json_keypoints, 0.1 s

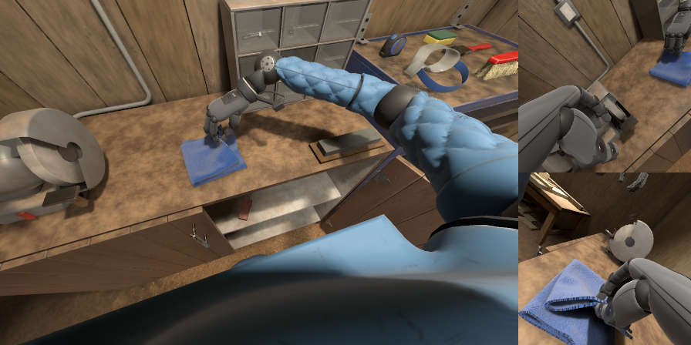R 518 -25 911, -2 27 -96, -10 96 27, 1, tips 18 40 122, 24 58 124, 6 57 124, -13 53 121. L 346 347 1135, -7 1 -100, -99 15 7, 34, tips 16 -22 123, 26 -72 125, 6 -72 124, -15 -73 121. Camera 146 -20 1284, 51 -16 -84, -31 -95 0
{"right": {"points": [520.7, -57.4, 1026.8, 518.9, -35.1, 908.4, 516.8, -14.9, 914.1], "thumb": [17.6, 40.0, 122.2], "index": [24.5, 57.9, 124.1], "middle": [5.6, 57.2, 123.7], "ring": [-13.1, 53.1, 121.3]}, "left": {"points": [354.2, 345.8, 1254.9, 319.4, 351.0, 1137.0, 372.9, 342.9, 1133.4], "thumb": [16.4, -21.6, 123.2], "index": [25.8, -72.2, 124.6], "middle": [5.6, -72.3, 124.2], "ring": [-14.9, -72.9, 120.9]}}

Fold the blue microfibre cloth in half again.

{"right": {"points": [522.3, -71.3, 1015.9, 520.0, -46.3, 898.1, 518.0, -27.2, 903.9], "thumb": [18.3, 46.2, 119.9], "index": [24.5, 52.7, 122.3], "middle": [5.6, 55.1, 122.8], "ring": [-13.2, 53.0, 121.3]}, "left": {"points": [354.2, 345.8, 1254.8, 319.4, 351.0, 1136.9, 372.9, 342.9, 1133.2], "thumb": [16.5, -21.4, 123.2], "index": [26.4, -72.2, 124.6], "ring": [-15.4, -73.2, 120.9]}}
